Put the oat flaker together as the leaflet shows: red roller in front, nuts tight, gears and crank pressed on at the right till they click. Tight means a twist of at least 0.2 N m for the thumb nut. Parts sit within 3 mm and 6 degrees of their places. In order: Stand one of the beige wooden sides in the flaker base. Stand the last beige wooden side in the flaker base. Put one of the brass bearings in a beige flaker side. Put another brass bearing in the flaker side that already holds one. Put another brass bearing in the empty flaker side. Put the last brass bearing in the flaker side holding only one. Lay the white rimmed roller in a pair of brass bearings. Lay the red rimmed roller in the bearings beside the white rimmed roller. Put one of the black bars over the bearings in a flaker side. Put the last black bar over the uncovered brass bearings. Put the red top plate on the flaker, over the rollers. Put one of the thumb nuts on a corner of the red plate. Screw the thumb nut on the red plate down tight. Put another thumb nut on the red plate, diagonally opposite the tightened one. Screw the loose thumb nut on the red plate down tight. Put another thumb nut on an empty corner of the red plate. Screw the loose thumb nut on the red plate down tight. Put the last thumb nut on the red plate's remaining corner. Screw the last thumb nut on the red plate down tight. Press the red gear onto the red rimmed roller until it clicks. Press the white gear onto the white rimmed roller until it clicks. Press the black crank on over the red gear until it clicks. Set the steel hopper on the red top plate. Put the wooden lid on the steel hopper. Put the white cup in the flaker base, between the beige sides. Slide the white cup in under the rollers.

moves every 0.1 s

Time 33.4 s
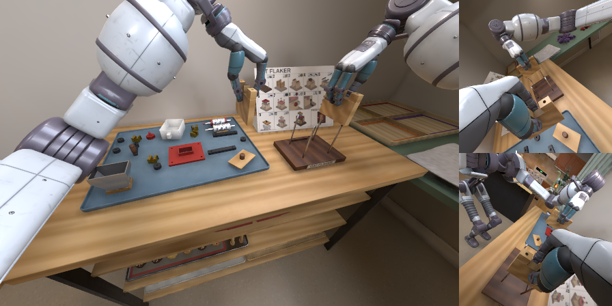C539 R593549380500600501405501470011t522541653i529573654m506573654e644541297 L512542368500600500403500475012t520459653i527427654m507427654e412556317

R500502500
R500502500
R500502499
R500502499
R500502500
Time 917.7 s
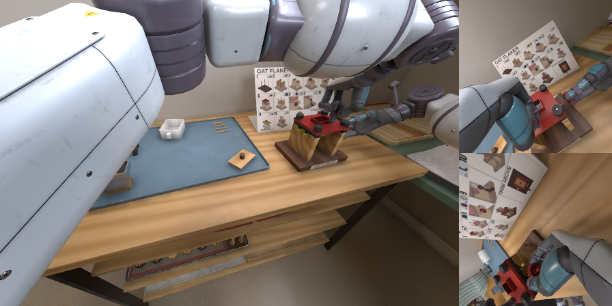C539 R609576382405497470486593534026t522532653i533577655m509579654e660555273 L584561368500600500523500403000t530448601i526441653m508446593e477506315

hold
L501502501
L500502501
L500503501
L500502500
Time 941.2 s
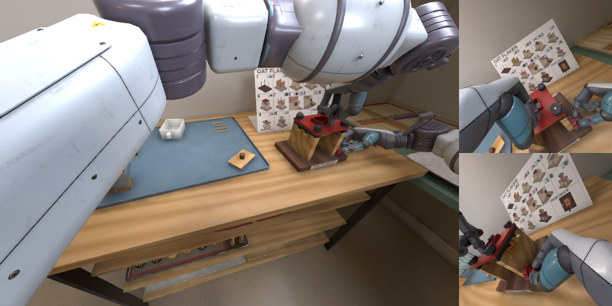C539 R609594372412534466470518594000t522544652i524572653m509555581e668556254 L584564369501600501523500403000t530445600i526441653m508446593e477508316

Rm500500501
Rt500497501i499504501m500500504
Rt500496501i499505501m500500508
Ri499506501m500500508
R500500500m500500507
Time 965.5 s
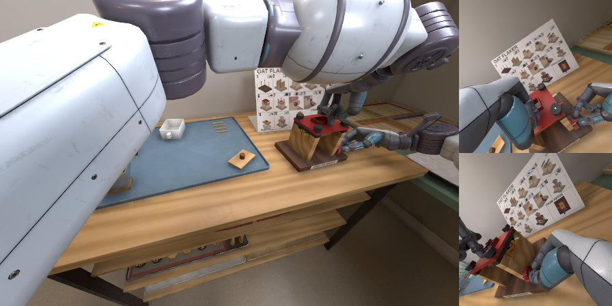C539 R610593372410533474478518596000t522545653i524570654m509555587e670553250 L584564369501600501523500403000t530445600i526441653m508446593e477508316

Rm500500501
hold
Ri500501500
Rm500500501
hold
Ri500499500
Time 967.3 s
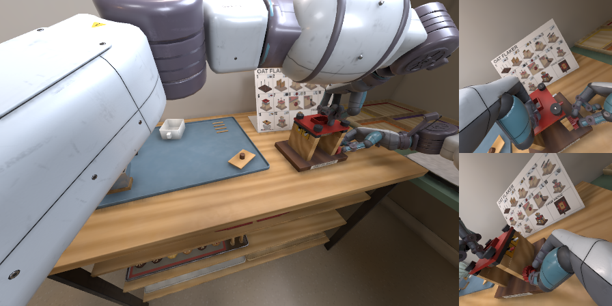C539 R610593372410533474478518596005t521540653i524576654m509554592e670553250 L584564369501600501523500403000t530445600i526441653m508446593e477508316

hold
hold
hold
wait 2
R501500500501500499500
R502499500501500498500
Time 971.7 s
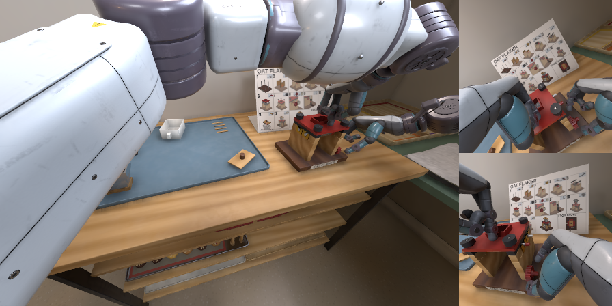C539 R607590372435574483479503598030t521523653i522593655m509555592e672547244 L584564369501600501523500403000t530446600i526441653m508446593e477508316

R496503499500499500500
R496503499
R496505500
R496505500
R496504499500499500500
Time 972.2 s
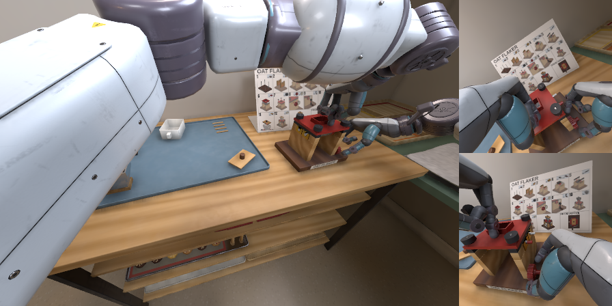C539 R605592371435574483478503597030t521523653i522593655m509555592e672547245 L584564368501600501523500403000t530445600i526441653m508446593e477508316

R497503499
R497503499
hold
R499501500
hold
R499501501
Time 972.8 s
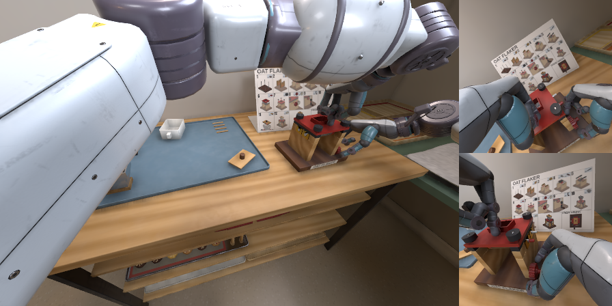C539 R604593371435574482477503597030t521523653i522593655m509555592e672548245 L584564368501600501523500403000t530445600i526441653m508446593e477508316

hold
R500500500500499500500
hold
hold
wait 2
Rt500501500i500498500
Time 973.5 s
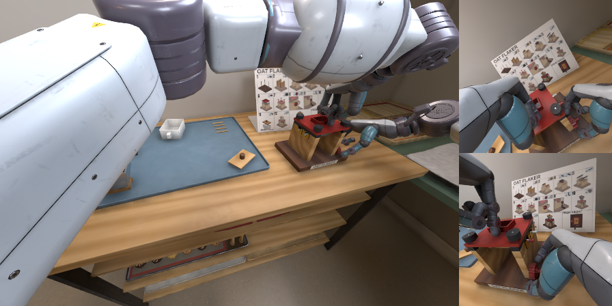C539 R604593371435574482476503597030t521523653i522593655m509555592e672548245 L584564369501600501523500403000t530445600i526442653m508446593e477508316

R500501499t500503500i500497500
Rt500501500i500499500
R501500499i500499500
R501500499t500504500i500496500m500500499
R500500499t500500501i500499500m500500501
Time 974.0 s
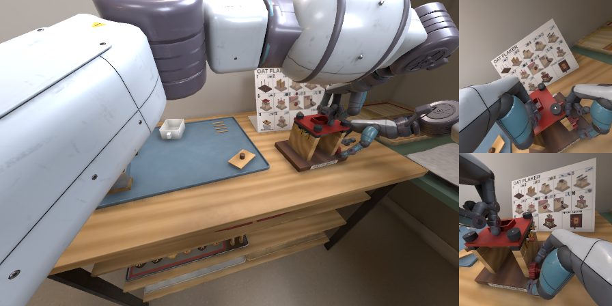C539 R604593370435574482476503597027t521525653i522590655m509555592e672548245 L584564368501600501523500403000t530445600i526441653m508446593e477508316

Rt500501500i500498500m500500501
Ri500501500
Rt500502500i500498500
Rt500504500i500495500
Rt500504500
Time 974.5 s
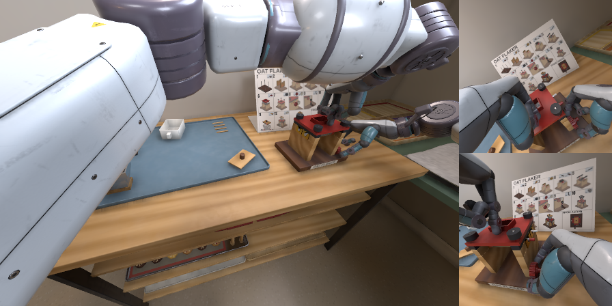C539 R604593370435574482476503597023t521527653i522588655m509554593e672548245 L584564369501600501523501403000t530446600i526440654m508446593e477508316

Rt500504500i501495500
Rt500504500i500495500
Ri501495500
Rt500500501i500499500
Rt500503499i500496499m499500499
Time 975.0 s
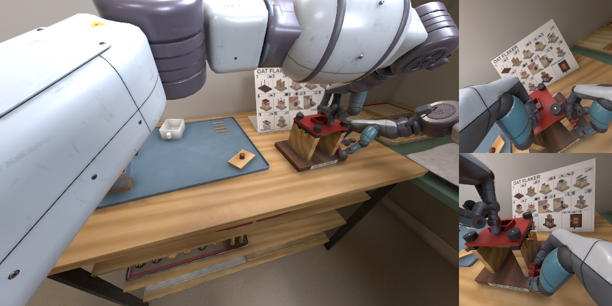C539 R604593370435574482477503597018t521531654i523583655m509554593e672548245 L584564369501600501523500403000t529446600i526440654m508446593e477508316

Rt501507498i501492498m500499496
Rt501505499i501494499
Ri500496499m500500496
Rt500505499i500495499m499500496
Rt500505499m500500496
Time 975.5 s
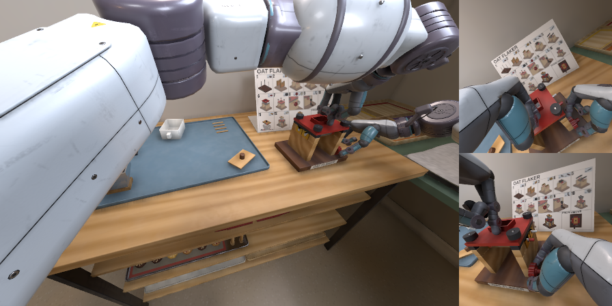C539 R604593370435574482477503597015t522532653i523581654m509554588e672548245 L584564368501600501523501403000t530446600i526440654m508446593e477508316

Rt500504499m500500496
Rt500505499
Rt500506499i500494499m499501497
Ri501495499
Rt500504500
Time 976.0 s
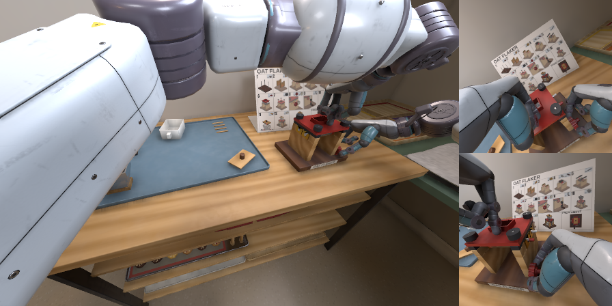C539 R604593370435574482477503597015t521532653i523581655m509555583e672548245 L584564369501600501523501403000t529446600i526440654m508446593e477508316

R499501500
Rt501505499i500495499
Rt501508499i500494499
Ri500495499m500500499
Rm500500498
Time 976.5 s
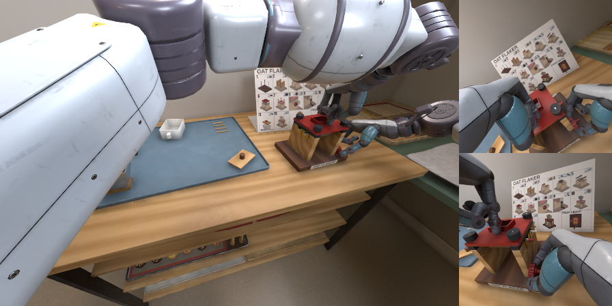C539 R604593370435574482477503597018t521531654i524582655m509555583e672548245 L584564368501600501523501403000t529446600i525438654m508446593e477508316

R499501500t501508498
R500500500
R501499500t501509498
R502498501
R503497502t501507499i500495499m499499500
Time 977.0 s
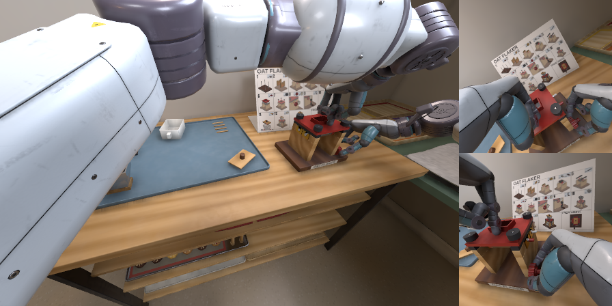C539 R605592370435574482476503597014t521533653i523580655m509556581e672548245 L584564368501600501523500403000t529446600i526440654m508446593e477508316

R504497502t500503500m500499501
R504497501m500499502
R504498501m500499502
R503500501t500504499m500500502
R501499501i500498500
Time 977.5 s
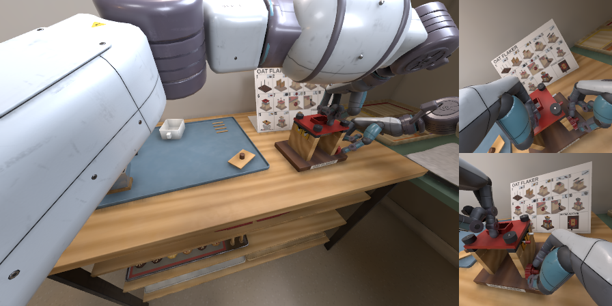C539 R607591371435574482477503597010t522536653i524577654m509554584e672548245 L584564368501600501523501403000t529446600i526439654m508446593e477508316

Rt500502501i500500501m499500509
Rt500502501i500498501
Rt500503500i500496500
Rt500506500i500494500
Rt500503500i501494500
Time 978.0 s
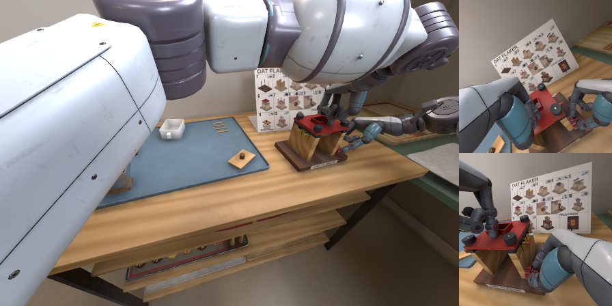C539 R607590371435574482477503597004t522540653i524574655m508554592e672548245 L584564368501600501523500403000t530446600i526440654m508446593e477508316

Rt500499500i501494500
Rt500501499i500497499
Rt500507499i501494498m500500498
Ri501495498m500499496
Rt501505499i501496499
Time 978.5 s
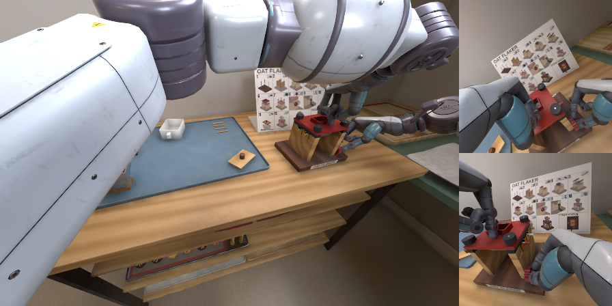C539 R607590371435574482476503597000t521543653i524570655m508554591e672548245 L584564368501600501523500403000t530445600i526441653m508446593e477508316

Rt501503499m500500496
R500500500t501504499m500500496
Ri500496499
Rm500501497
hold
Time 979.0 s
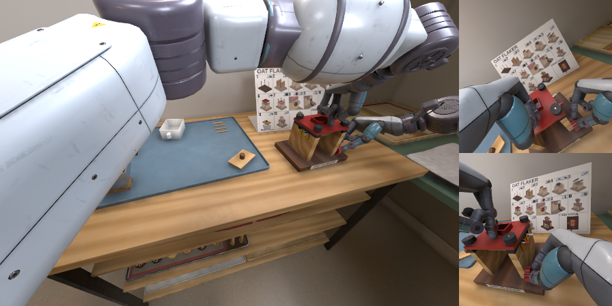C539 R608590371435574482476503597000t521544653i524569655m508554585e672548245 L584564369501600501523500403000t530446600i526441653m508446593e477508316

hold
R498501500500501500500i500499499m500500501
R498501499500502500500t501501500i500502500m500499505
R498500498500504500500t500498500i499506501m500500507
R499500497500505500500i499506501m500500507
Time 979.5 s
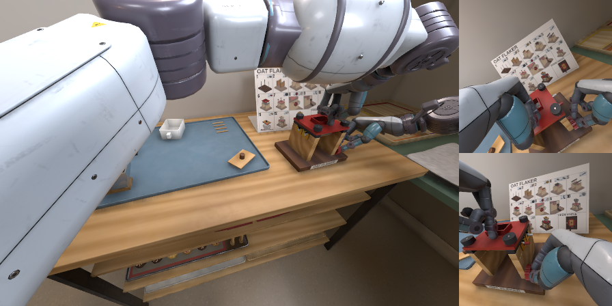C539 R607590371435574484479503598000t521545653i525568654m508554589e672547244 L584564368501600501523500403000t530445600i526441653m508446593e477508316

R500500497500507500500i499506501
R500501497500508500500
R501501497500509500500i500503501
R502500497500509500500
R500500497500509500500i500501500
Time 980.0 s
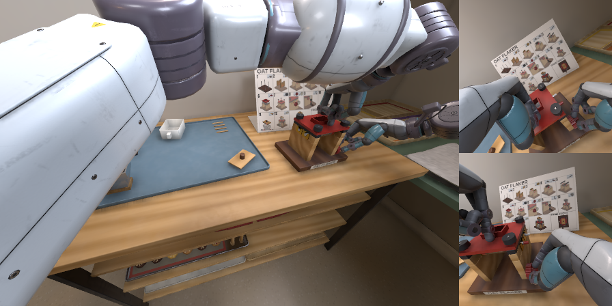C539 R608590370433574493494504600001t521543653i524575655m508555593e673543237 L584564369501600501523500403000t530445600i526441653m508446593e477508316

R501500497500509500500i500499500
R500501497500509500500
R500501497500509500500
R501500498500508500500i500499500
R501500498500506500500
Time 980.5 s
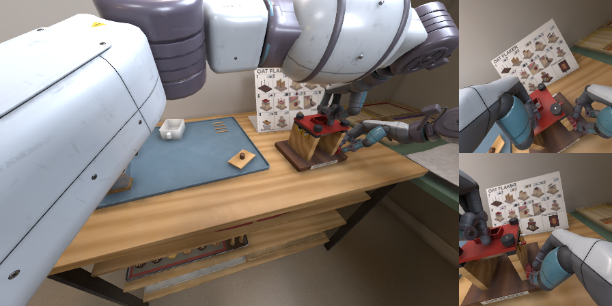C539 R608590369433574504510504599001t521543653i524574655m508555593e674539231 L584564369501600501523500403000t530445600i526441654m508446593e477508316

R501500499500505500500
R501500499500504500500
R501500499
R502500500
R502500500
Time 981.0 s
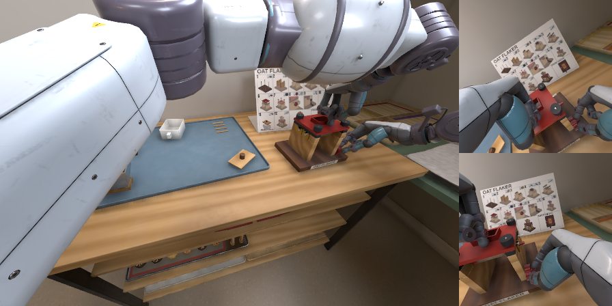C539 R609590369433574507515504599001t521543653i524573655m508555593e674538229 L584564369501600501523500403000t530445600i526441653m508446593e477508316

R502500500t501499500i500501499
R502500500t500496500i499504499
Rt500493501i499507500
Rt500494500
hold
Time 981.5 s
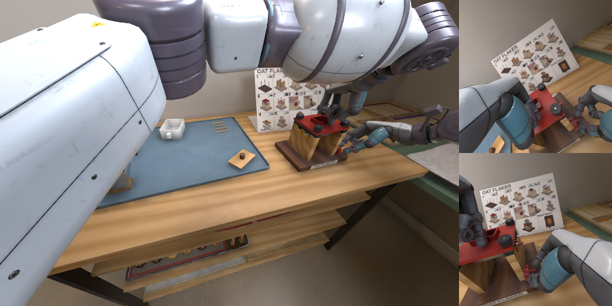C539 R609590369433574507515504599009t521537653i523579655m508555593e674538229 L584564368501600501523500403000t530445600i526441653m508446593e477508316

hold
hold
Rt500497501i499503500
Rt500493501i499507500
Rt500494500
hold
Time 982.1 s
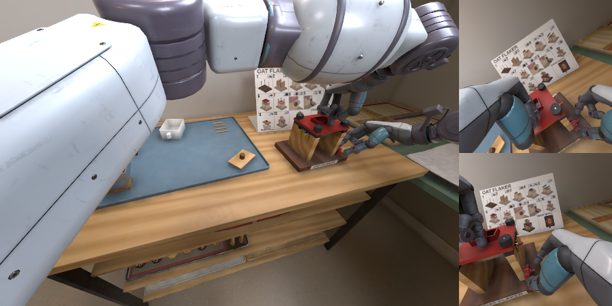C539 R609590369433574507515504599019t521531654i522586655m508555593e674538229 L584564368501600501523500403000t530445600i526442653m508446593e477508316

hold
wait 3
Rt501496500i500503499
Rt500493500i499507499
Rt500493500
Ri499504500
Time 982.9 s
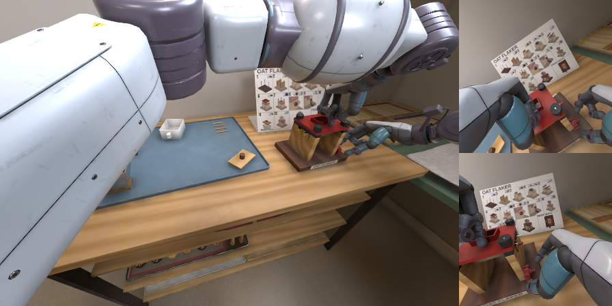C539 R609590369433574507515504599029t521524653i522593654m508555593e674538229 L584564369501600501523500403000t530445600i526442653m508446593e477508316

hold
hold
hold
hold
hold
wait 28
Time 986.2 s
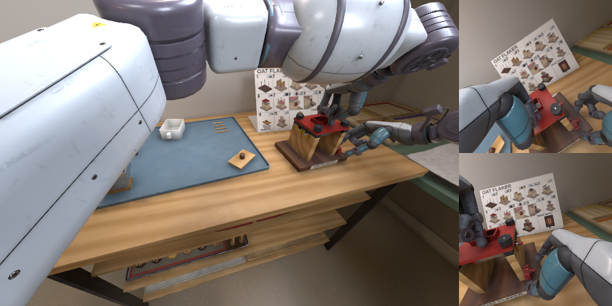C539 R609590369433574507515504599031t521522653i521594654m508555593e674538229 L584564368501600501523500403000t530445600i526442653m508446593e477508316

hold
hold
hold
hold
hold
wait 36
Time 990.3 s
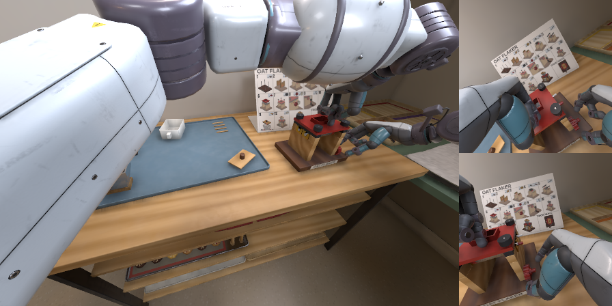C539 R609590369433574507515504599031t521522653i521594654m508555593e674538229 L584564369501600501523500403000t530445600i526442653m508446593e477508316

hold
hold
hold
hold
hold
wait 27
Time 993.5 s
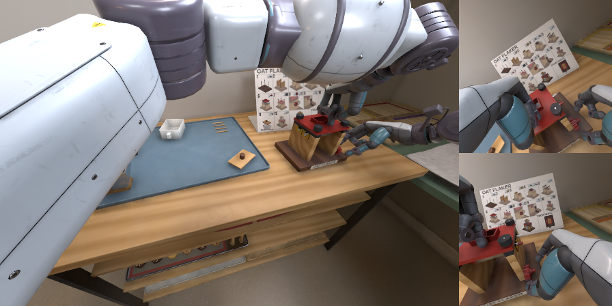C539 R609590369433574507515504599031t521522653i521594654m508555593e674538229 L584564369501600501523500403000t530445600i526442653m508446593e477508316

hold
hold
hold
hold
hold
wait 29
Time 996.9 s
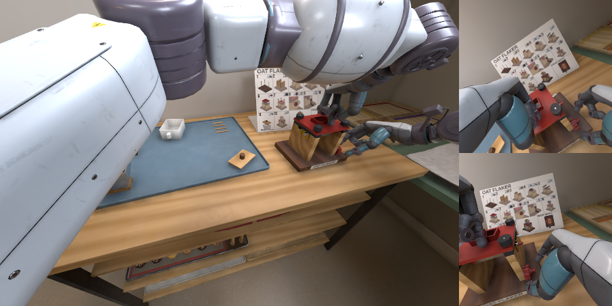C539 R609590369433574507515504599031t521522653i521594654m508555593e674538229 L584564369501600501523500403000t530445600i526442653m508446593e477508316

hold
hold
hold
hold
hold
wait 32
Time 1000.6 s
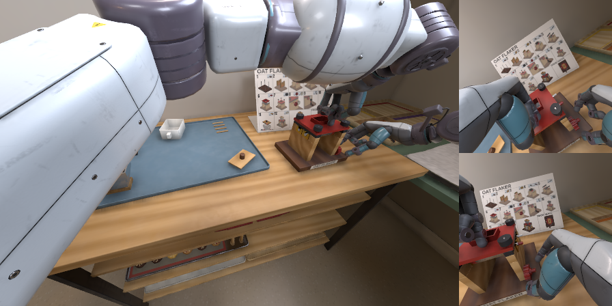C539 R609590369433574507515504599031t521522653i521594654m508555593e674538229 L584564369501600501523500403000t530445600i526442653m508446593e477508316

hold
hold
hold
hold
hold
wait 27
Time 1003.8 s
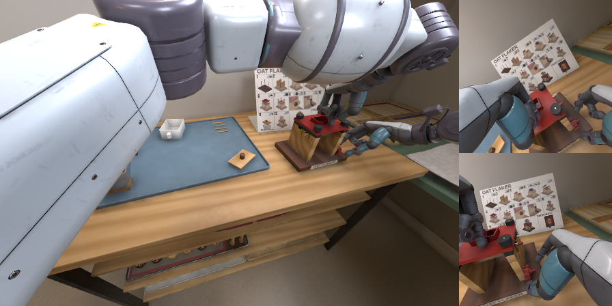C539 R609590369433574507515504599031t521522653i521594654m508555593e674538229 L584564369501600501523500403000t530445600i526442653m508446593e477508316

hold
hold
hold
hold
hold
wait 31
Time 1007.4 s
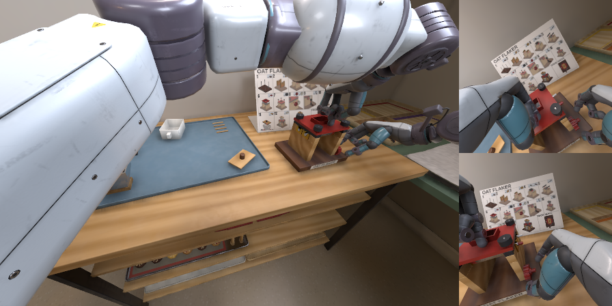C539 R609590369433574507515504599031t521522653i521594654m508555593e674538229 L584564369501600501523500403000t530445600i526442653m508446593e477508316

hold
hold
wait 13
R500500500501499499500
R500500500501498498500
R499500501501496497500
